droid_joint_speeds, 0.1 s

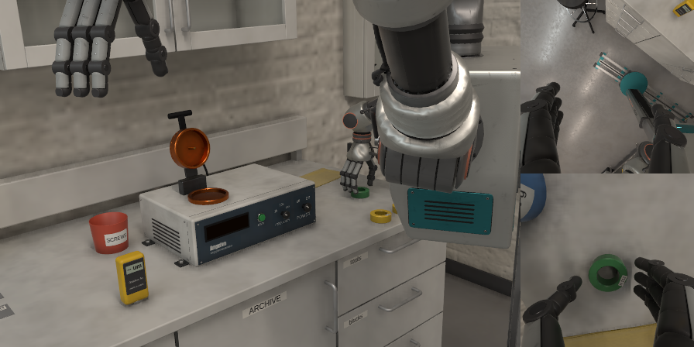R joints 75 88 -104 81 95 -60 -70, 390 -768 39, 2 1 -100, 48 87 2, 76, tips 0 -47 145, 23 47 146, 0 47 147, -23 47 147. L joints 6 133 9 90 -46 103 -84, 383 453 568, 0 0 -100, 0 -100 0, 126, tips 0 76 145, 23 -74 147, 0 -74 147, -23 -74 147. Torso joints 829. Base. Camera -13 994 639, 38 -88 -29, -92 -38 -5

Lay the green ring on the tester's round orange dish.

[0.34, -0.14, -0.59, -0.14, 0.12, 0.23, -0.04, 0.41, 0.000, -0.025, 0.001, 0.000, 0.023, 0.000, 0.000, 0.023, 0.000, 0.000, 0.023, 0.000, 0.01, -0.05, -0.03, 0.08, -0.04, -0.06, 0.03, 0.00, 0.000, 0.000, 0.000, 0.000, 0.000, 0.000, 0.000, 0.000, 0.000, 0.000, 0.000, 0.000, 0.032, 0.000, 0.000, 0.00]
